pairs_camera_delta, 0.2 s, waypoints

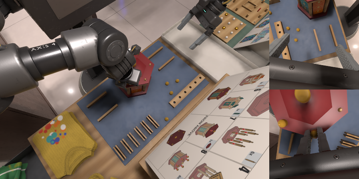R -29 -34 577, 7 18 98, 95 28 -12, 16. L 216 -221 591, -49 53 69, -26 -85 47, 110. Base. Camera 703, -1 -36 -93

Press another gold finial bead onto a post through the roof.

R: position x=+0 y=+2 z=+6 grip=-16 | L: position x=-1 y=+0 z=+0 rotation rx=+0.0 ry=+0.2 rz=+0.1 | base forward=+0 left=+0 turn_left=+0.0
